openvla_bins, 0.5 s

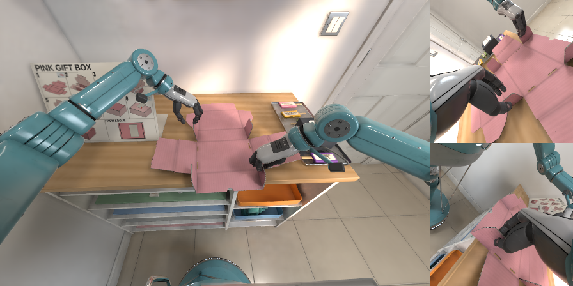R 151 77 461, -1 53 85, -100 5 -5, 0, tips 15 41 123, 20 52 125, 4 53 125. L -98 -85 544, 0 65 76, -100 6 -5, 27, tips 15 -26 124, 21 -67 126, 4 -68 126. Base. Camera 452, 0 -67 -74

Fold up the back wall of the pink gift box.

128 128 128 128 128 128 0 128 128 128 128 128 128 128 128 128 138 148 152 128 128 128 70 128 128 128 128 128 128 128 128 128 128 128 128
